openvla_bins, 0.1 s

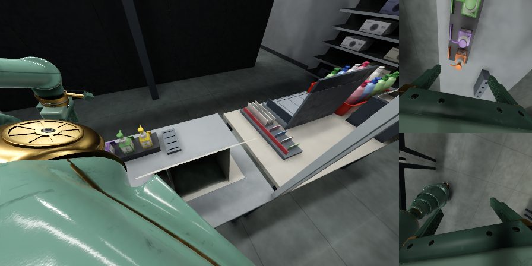R 550 378 -66, 0 66 75, 77 47 -42, 110. L -483 -13 501, -25 70 67, 35 71 -61, 110. Base. Head 39 49. Camera 639, 0 -66 -75

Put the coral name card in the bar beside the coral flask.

128 128 128 128 128 128 255 133 129 124 128 128 128 254 128 128 128 128 128
